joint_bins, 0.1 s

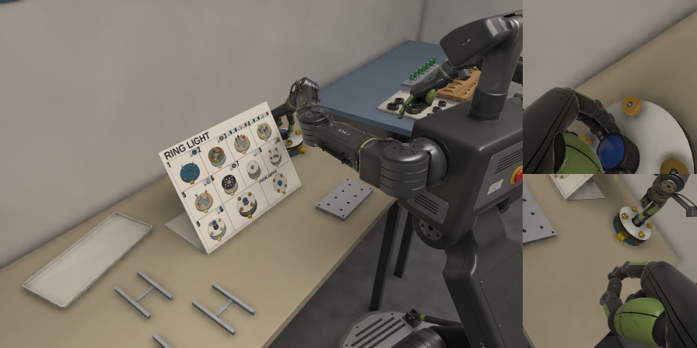R joints 88 81 -65 136 100 -72 13, 333 -226 1039, -3 -2 -100, 70 71 -3, 0, tips 33 78 94, 28 110 122, 5 40 64, -10 38 59, -22 38 55. L joints 83 -1 -80 35 45 -74 68, 702 69 908, -1 0 -100, -89 -46 1, 35, tips 15 -18 124, 23 -67 125, 6 -67 126, -10 -43 55, -22 -41 51. Torso joints 385. Base. Camera -405 844 1614, 71 -44 -55, -54 -84 -2

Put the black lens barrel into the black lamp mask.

128 128 128 128 128 128 128 0 128 128 128 128 128 128 128 128 128 128 128 128 128 128 128 128 126 128 123 128 130 126 51 128 128 128 128 128 128 128 128 128 128 128 128 128 128 128 128 128 128 128
